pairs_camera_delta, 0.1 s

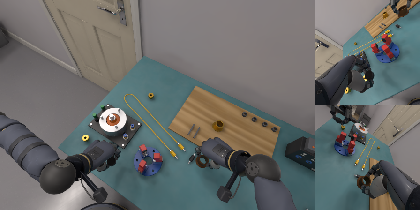R 162 190 616, -3 51 86, -63 -68 38, 16, tips 15 26 124, 15 68 125, 7 45 62, -10 42 56, -22 42 51. L -163 195 614, -2 51 86, -53 72 -45, 24, tips 15 -28 124, 24 -67 126, 6 -66 125, -10 -43 56, -22 -42 51. Camera 703, 2 -52 -86

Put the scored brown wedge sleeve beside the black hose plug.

R: position x=+27 y=+25 z=+15 rotation rx=-0.2 ry=-1.6 rz=-3.4 grip=-15 thumb thumb_x=+2 thumb_y=+19 thumb_z=-5 index index_x=+3 index_y=-18 index_z=-5 middle middle_x=+0 middle_y=-1 middle_z=+1 ring ring_x=+0 ring_y=+0 ring_z=+1 little little_x=+1 little_y=-1 little_z=+1 | L: position x=+0 y=+0 z=+0 grip=-15 thumb thumb_x=+2 thumb_y=-13 thumb_z=-4 index index_x=-2 index_y=+10 index_z=-3 middle middle_x=+0 middle_y=+3 middle_z=-1 ring ring_x=+0 ring_y=+0 ring_z=+0 little little_x=+0 little_y=+0 little_z=+0
